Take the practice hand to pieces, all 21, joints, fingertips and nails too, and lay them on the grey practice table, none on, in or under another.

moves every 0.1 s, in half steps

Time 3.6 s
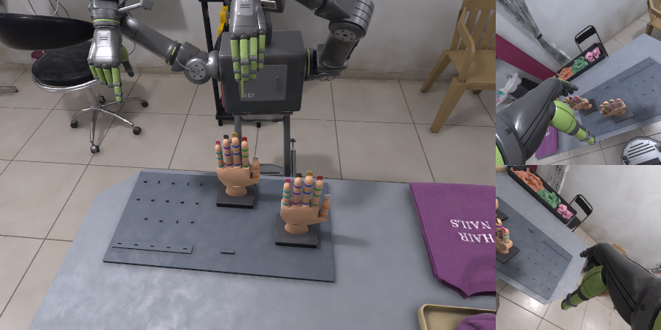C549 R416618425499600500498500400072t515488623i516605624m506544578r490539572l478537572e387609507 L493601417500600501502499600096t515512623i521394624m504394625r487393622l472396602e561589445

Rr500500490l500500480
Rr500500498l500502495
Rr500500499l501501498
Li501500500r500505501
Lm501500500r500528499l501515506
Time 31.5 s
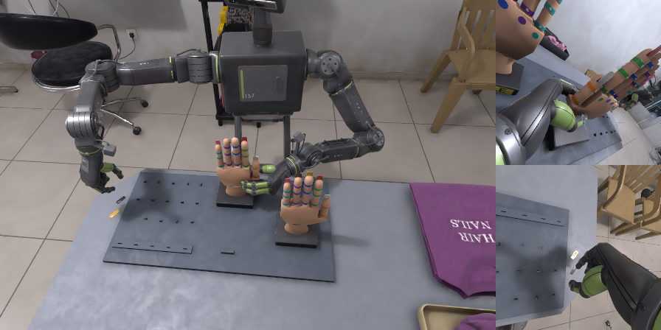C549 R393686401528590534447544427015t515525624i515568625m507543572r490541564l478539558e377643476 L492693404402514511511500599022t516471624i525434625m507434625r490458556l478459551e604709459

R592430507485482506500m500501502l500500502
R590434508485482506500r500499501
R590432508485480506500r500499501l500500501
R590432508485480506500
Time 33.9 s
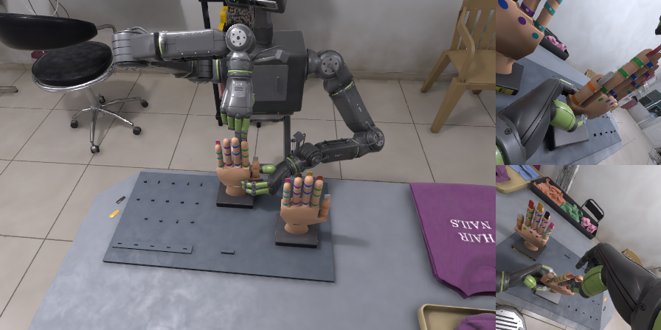C549 R493642404500600500489500401016t515525624i515568625m507544574r490540566l478539560e421604442 L492693404402514511511500599022t516471624i525434625m506434625r489457556l478459551e604710459

hold
hold
R497500503
hold
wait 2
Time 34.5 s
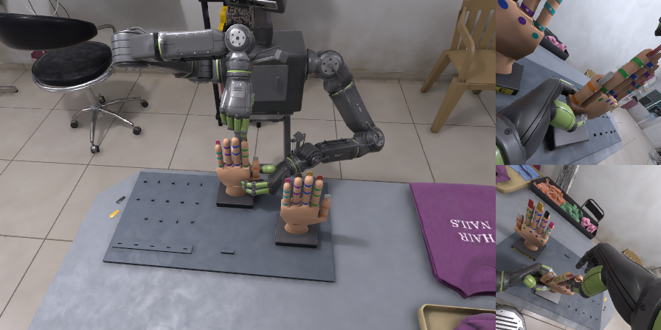C549 R492642404500600500489500401016t515525624i515568625m507544574r490540566l478539560e421604442 L492693404402514511511500599022t516471624i525434625m506434625r489457556l478459551e604710459

R498510501t500505500i500495500
R498520501
R498520501t500505500i500495500
R501514502t500504500i500495500
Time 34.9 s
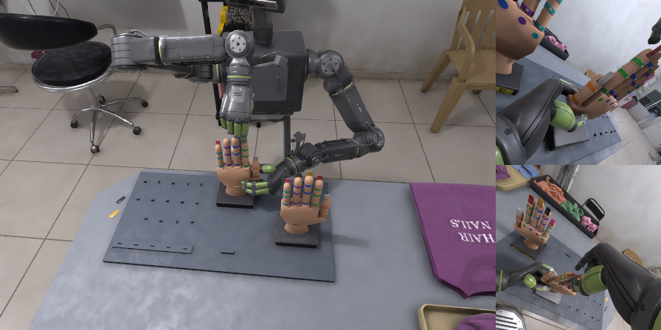C549 R492646404500600500489500401008t515531624i515563625m507544574r490540566l478539560e420605441 L492693404402514511511500599022t516471624i525434625m506434625r489457556l478459551e604710459

Rt500504500i501495500
R499502503t500504500i501495500
R499498503t500504500i501495500
Rt499504500i500495500
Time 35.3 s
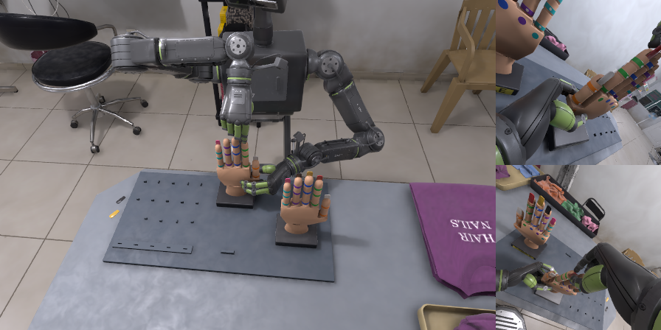C549 R492647404500600500489500401000t515535624i516557626m507544574r490540566l478539560e420606441 L492693404402514511511500599022t516471624i525434625m506434625r489457556l478459551e604710459

Rt499504500i500495500
Rt500504500i501495500
Rt500505500
Rt500505500i500499500
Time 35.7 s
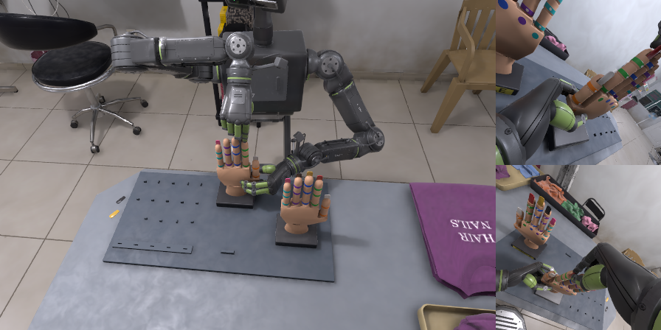C549 R492647404500600500489500401000t515539625i517554626m507544574r490540566l478539560e420606441 L492693404402514511511500599022t516471624i525434625m506434625r489457556l478459551e604710459

Rt501503499i501494498
Rt501507497i501490496m500500498r500500498l501500498
Rt501511495i502486494m500500497r500500497
Ri502488495m500500497l501500497
Rt501512496m500500497r500500497
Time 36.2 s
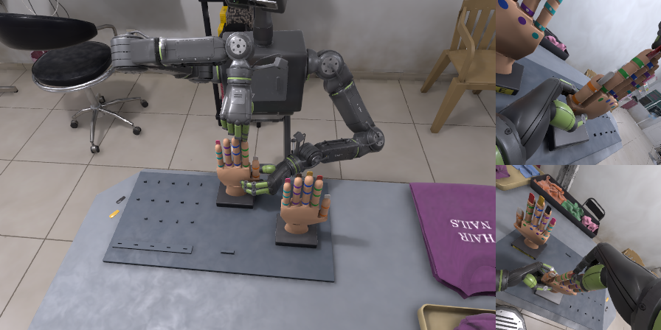C549 R492647404500600500489500401000t515540624i517552625m507544571r490540563l479539557e420606441 L492693404402514511511500599022t516471624i525434625m506434625r489457556l478459551e604710459

Rm500500497r500500497l501500497
R499492503m500500497r500500497
R499484503
R501472502m500500497r500500497l500500498
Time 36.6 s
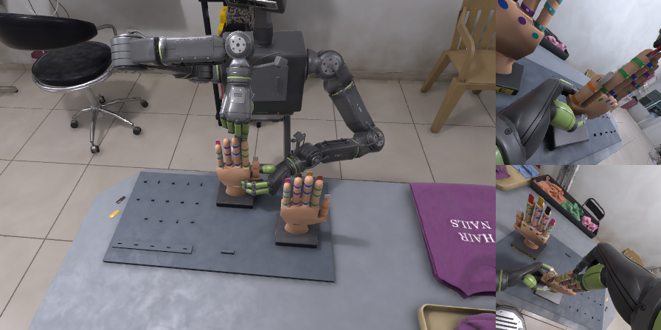C549 R492646404500600500489500401000t515540624i517552625m507544568r491540560l480539554e420605441 L492693404402514511511500599022t516471624i525434625m506434625r489457556l478459551e604710459

R501466502
R501460502m500500497r499501498l500501498 Lt499472489m499517492
R499460503
R499474503t502511496m500501498l500501499
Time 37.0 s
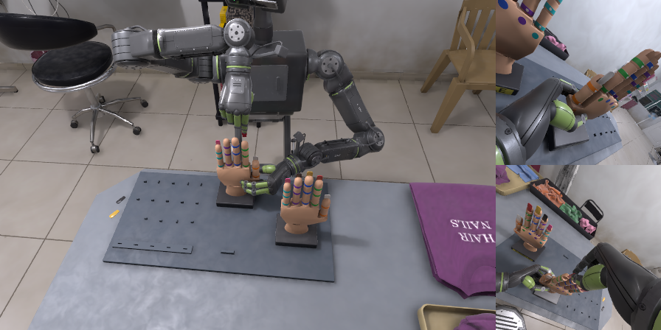C549 R492638404500600500489500401000t514540624i517552625m507544564r490540558l479540552e421603443 L492693404402514511511500599022t515471624i525434625m506434625r489457556l478459551e604710459

Rm500501498r500501499l500501499
hold
hold
R480498504500502500500i502489496r500502499l500501499
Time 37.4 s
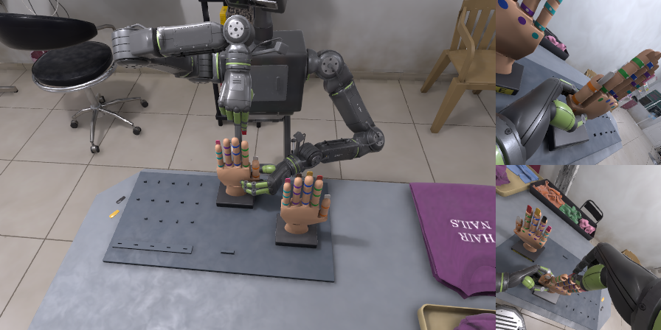C549 R492637404500600500489500401000t515540624i517552625m507545563r490541557l478541551e421603443 L492693404402514511511500599022t515471624i525434625m506434625r489457556l478459551e604710459

R457494507503506501500
R429492512506508500500e449510528
R410490513510510498500e433516536
R395492513510512498500e426526541
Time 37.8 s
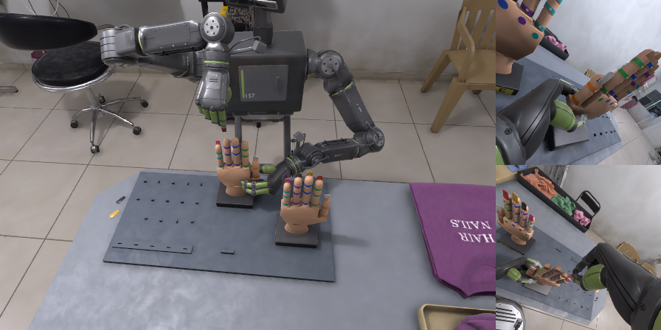C549 R476636406501600506482506402000t515540624i517552626m507545563r490543556l478542551e411605448 L491693404402514511511500599022t515471624i525434625m506434625r489457556l478459551e604710459

R391494515510512498500e429532542
R391502515512512497500e431538544
R393512514512514497500e436542544
R397528512512516497500e440548542
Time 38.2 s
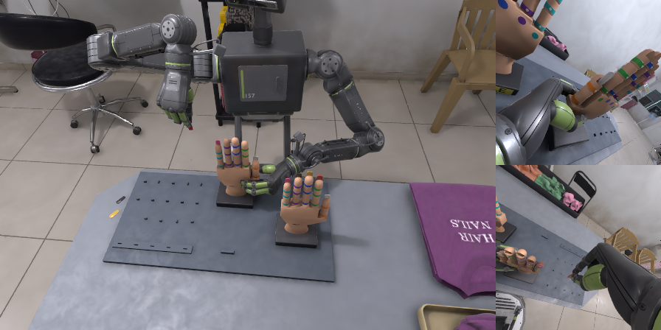C549 R452638409505599513473514405000t515540624i517552626m507545563r490543556l478542551e396613458 L491693404402514511511500599022t515471624i525434625m506434625r489457556l478459551e604710459

R400540513514516496500e442554543
R406552513513516495500e447556546
R412562513513516495500
R416566511513516495500t503511496
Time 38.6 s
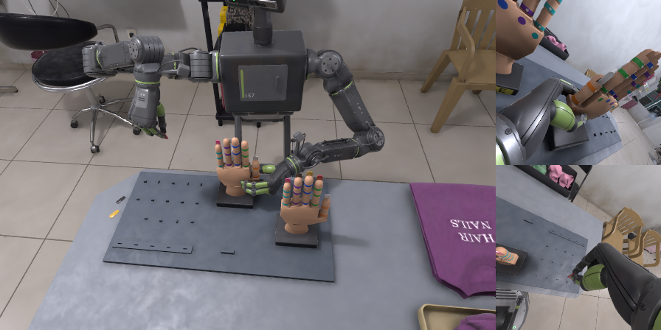C549 R432650412511597522463525410000t515540624i517552626m507545563r490543556l478542551e384625468 L491693404402514511511500599022t515471624i525434625m506434625r489457556l478459551e604709459

R418568510512516493500
R418570510512516493500
R418570510513518495500
R418570510513518495500
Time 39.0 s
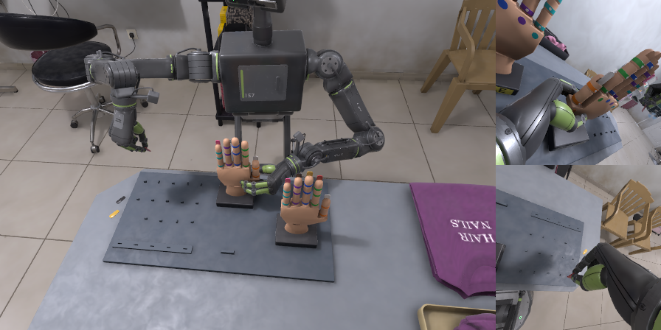C549 R415666414520593529454536419000t515540624i517552626m507545563r490543556l478542551e378637478 L491693404402514511511500599022t515471624i525434625m506434625r489457556l478459551e604709459

R420570511512516493500
R418570512512516493500
R418570510513516495500
R420570510513516495500
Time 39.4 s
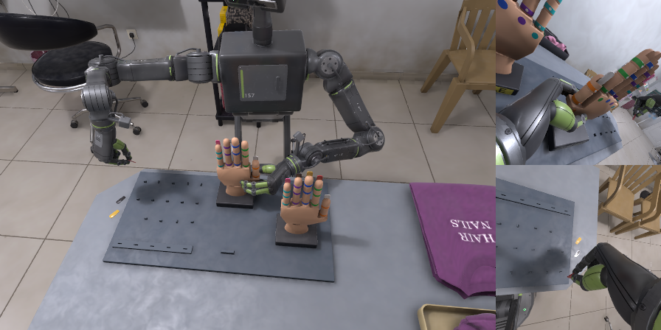C549 R397681416529589536447546429000t515540624i517552626m507545563r490543556l478542551e375645486 L491693404402514511511500599022t515471624i525434625m506434625r489457556l478459551e604709459

R424574510511516495500
R437582509509514496500
R453590507507510497500 Lt500472489i496518494
R476584504504506498500
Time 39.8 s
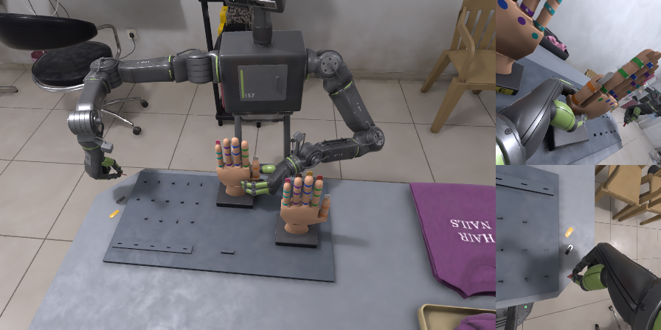C549 R384700418535585539443553437000t515540624i517552626m507545563r490543556l478542551e374649490 L491692404402514511511500599022t515471624i523434625m506434625r489457556l478459551e604709459

R493572503
R501552502
R503532501
R503514501
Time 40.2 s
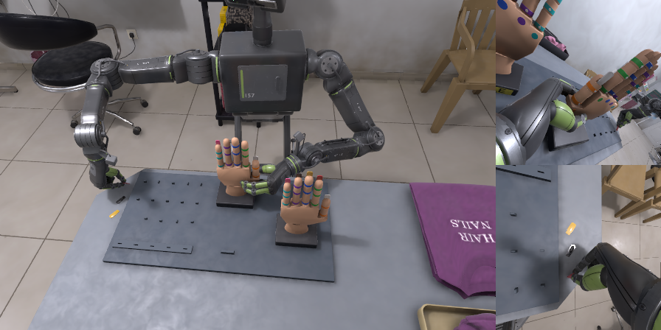C549 R384710418536585539442553438000t515540624i517552626m507545563r490543556l478542551e374650490 L491692404402514511511501599022t515471624i523434625m506434625r489457556l478459551e604709459

hold
hold
R501496502
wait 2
R504496500
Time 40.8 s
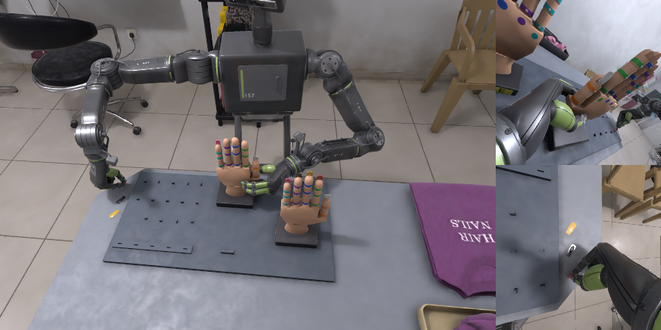C549 R384710418535585539442552438000t515540624i517552626m507545563r490543556l478542551e374651491 L491692404402514511511501599022t515471624i523434625m506434625r489457556l478459551e604709459

Rt504511496
hold
hold
R503498501t501506498i500494498
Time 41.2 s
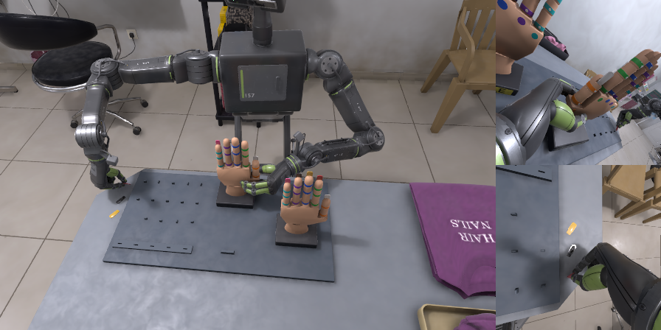C549 R384710418535585539442552438000t516540624i517552626m507545563r490543556l478542551e374650491 L491692404402514511511501599022t515471624i523434625m506434625r489457556l478459551e604709459

R503500501t499500500i499500500
Rt500498500i500502500
R499498498t500496500i500504500
R492490492t501490500i500512500m500499503r500499502l500499501
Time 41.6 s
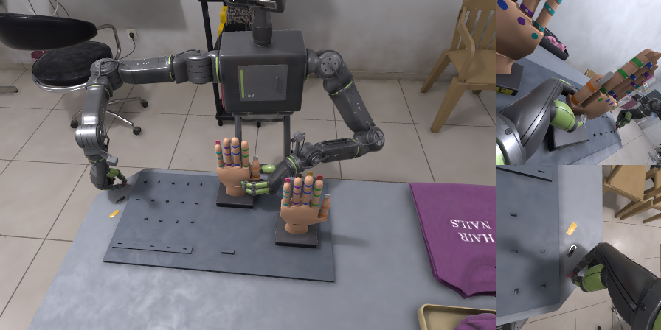C549 R384710418535585539442552438000t515537624i517555626m507545563r490543556l478542551e374650490 L491692404402514511511501599022t515471624i523434625m506434625r489457556l478459551e604709459

R487476484t501486500i499516500m500497504r500497503l501498505
R490448482498498501500t500490500i499511499m500499507r500498506l500499504
R503422486496496502500m499500506r500499504l501498504
R533412491493492503500i499500500m499501506l500499504 Lt499472489
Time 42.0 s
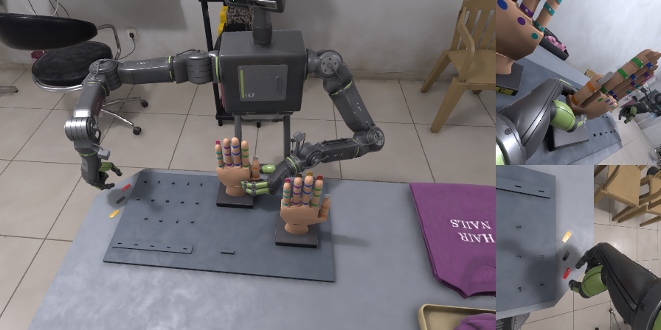C549 R383698414534586537443551435015t515526624i516568625m506543570r490540561l479539556e375649488 L491692404402514511511501599022t515471624i523434625m506434625r489457556l478459551e604709460

R564416493489486505500m500501504r500500502l501499504
R583424496486482508500m500500502r500500502e501482493 Le498502501
R590430497486480508500m500500502r500500502e504478488
R594432496485480506500r500500502
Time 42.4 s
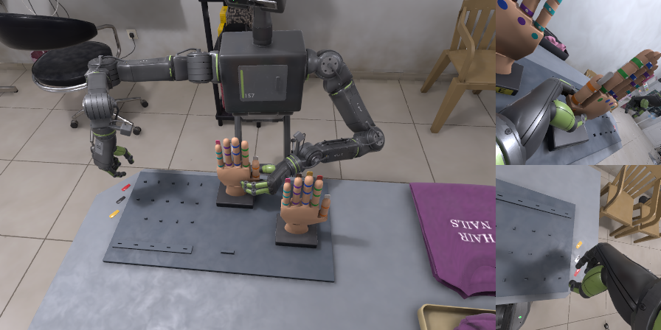C549 R400683412525591532450540423016t515525624i515568626m506543574r490540564l479539559e375646486 L491692404402514511511501599022t514471624i523434625m506434625r489457556l478459551e604709459

R594436496485480506500r500500502
R594436496483480507500
R594436496483480507500
R594436498485480506500
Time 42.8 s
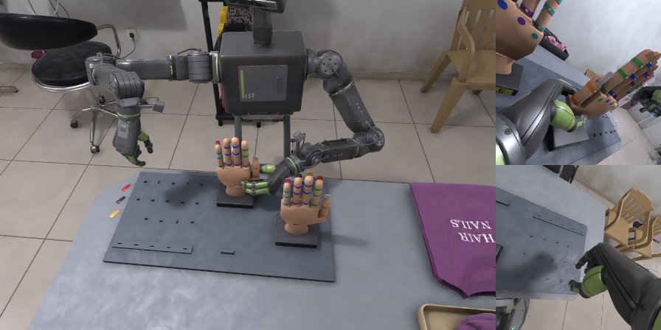C549 R420670411515596524460528413016t515525624i515568626m506543574r490540565l479539559e377640479 L491692404402514511511501599022t514471624i523434625m506434625r489457556l478459551e604709459

R594434498485482506500
R594434498483480507500e525448455
R592436497483480507500e530442457
R592436497485480506500
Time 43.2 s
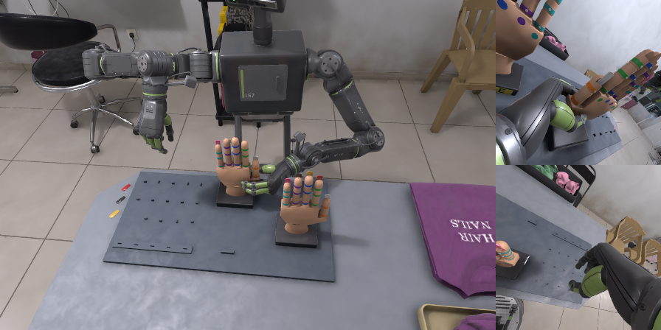C549 R439656409507599514472515405016t515525624i515568626m506543574r490540565l479539559e382629469 L491692404402514511511501599022t514471624i522434625m506434625r489457556l478459551e604709459

R594438496485480506500
R597444494485482506500
R600454495485484506500
R600472495488486503500e557450455
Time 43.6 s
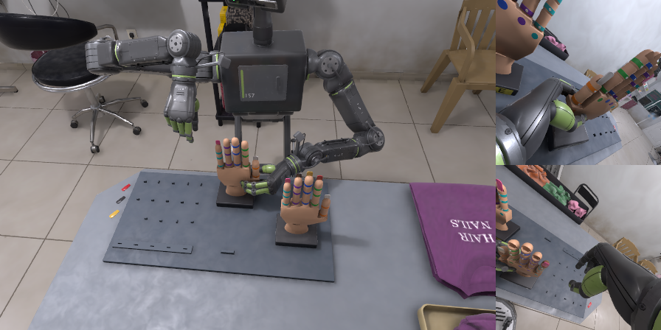C549 R460645407501600503485503401016t515525624i515568626m506543574r490540565l479539559e393617458 L491692404402514511511501599022t514471624i522434625m506434625r489457556l478459551e604709459

R593490494490488502500e559458458
R574504495
R549512497
R523508499
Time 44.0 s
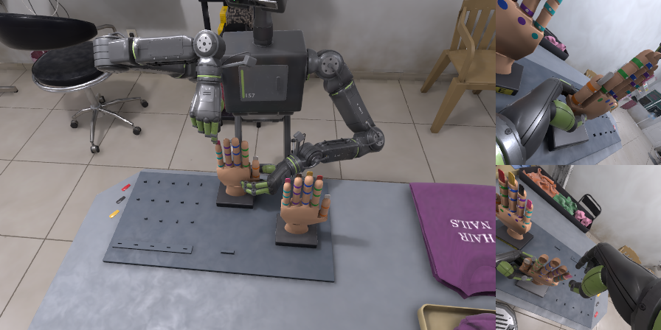C549 R474646406500600500488500401016t515525624i515568626m506543574r490540565l479539559e403611450 L491692404402514511511501599022t514471624i522434625m506434625r489457556l478459551e604709459

hold
hold
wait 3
R499498503
hold
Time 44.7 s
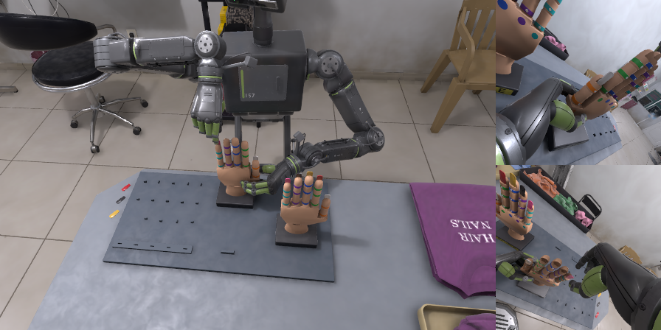C549 R474646406500600500488500401016t515525624i515568626m506543574r490540565l479539559e404611450 L491692404402514511511501599022t514471624i522434625m506434625r489457556l478459551e604709459

hold
hold
R500512504t500504500i500495500
R500524504
R499524503t500504500i500494500
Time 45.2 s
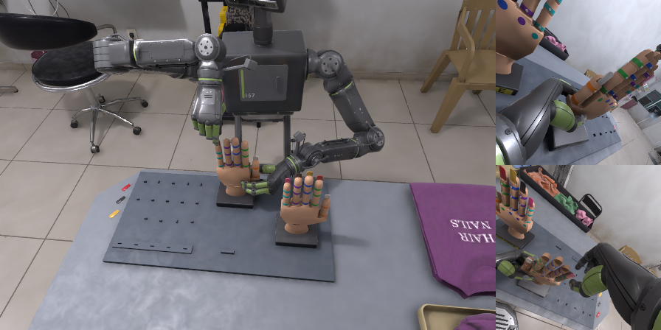C549 R474649406500600500488500401011t515528624i515565626m506543574r490540565l479539559e403612450 L491692404402514511511501599022t514471624i522434625m506434625r489457556l478459551e604709459

R499514503t500504500i500494500
R501506502i501494500
Rt500503500i501494500
Rt500504500i501494500
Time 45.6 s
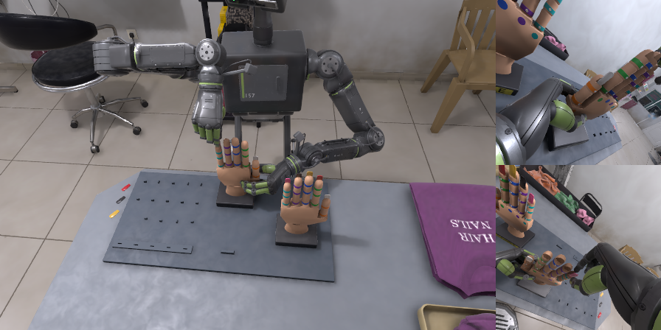C549 R474652406500600500488500401004t515532624i516558626m506543574r490540565l479539559e403613449 L491692404402514511511501599022t514471624i522434625m506434625r489457556l478459551e604709459

Rt500504500i501494500
Rt500504500i501494499
Rt500504500i500496499 Lt498472489i499518495m500516493
Rt500504500i500498499
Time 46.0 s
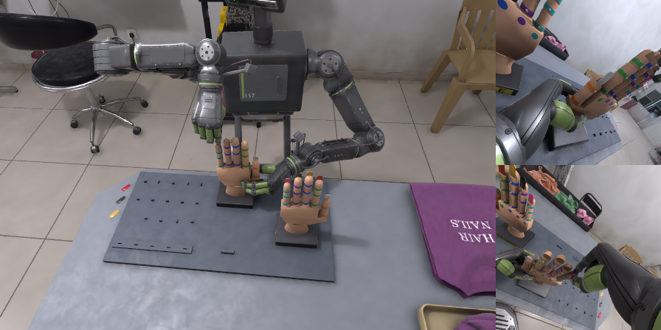C549 R474651406500600500488500401000t515536624i517552626m506543574r490540565l479539559e403613449 L491692404402514511511501599022t514471624i523434625m506434625r489457556l478459551e604709459

hold
Rt500503499i501495499m500500499
Rt500507498i501490497m500500497r500500498l500501498
Rt501510496i502487495r500500497
